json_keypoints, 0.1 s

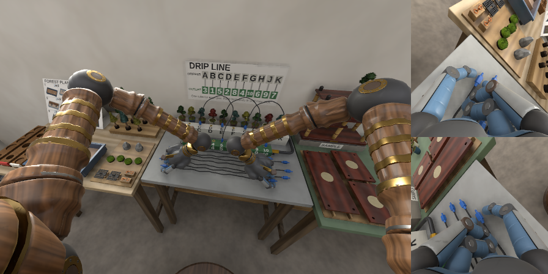R 582 -238 25, -1 -71 -71, -1 71 -71, 0, tips 0 33 124, 22 0 179, 0 -28 67, -22 0 179. L 585 304 25, -1 71 -70, 1 70 71, 0, tips 0 -33 124, 23 0 179, 0 27 67, -22 0 179. Base. Camera 120 14 699, 72 12 -68, 16 -99 0
{"right": {"points": [583.6, -153.6, 109.9, 582.4, -245.5, 32.1, 582.2, -231.3, 17.9], "thumb": [0.0, 32.8, 124.2], "index": [22.1, -0.1, 178.8], "middle": [-0.1, -27.7, 67.1], "ring": [-22.1, 0.1, 178.9]}, "left": {"points": [585.9, 219.1, 109.7, 584.6, 311.5, 32.5, 584.4, 297.4, 18.2], "thumb": [0.0, -32.7, 124.4], "index": [22.6, 0.2, 178.9], "middle": [-0.1, 27.4, 67.2], "ring": [-22.5, 0.1, 179.1]}, "base": [0.0, 0.0, 0.000]}

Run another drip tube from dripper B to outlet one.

{"right": {"points": [576.6, -153.7, 108.4, 570.3, -245.4, 30.7, 570.8, -231.3, 16.5], "thumb": [0.0, 34.6, 121.1], "index": [22.3, -0.1, 178.5], "middle": [0.9, 8.4, 26.2], "ring": [-22.9, 0.9, 178.0]}, "left": {"points": [579.9, 218.5, 108.0, 576.5, 310.9, 30.9, 576.7, 296.7, 16.6], "thumb": [0.0, -34.5, 121.1], "index": [22.4, -0.6, 178.9], "middle": [1.0, -8.2, 26.2], "ring": [-22.4, 0.1, 179.1]}, "base": [0.0, 0.1, 0.000]}
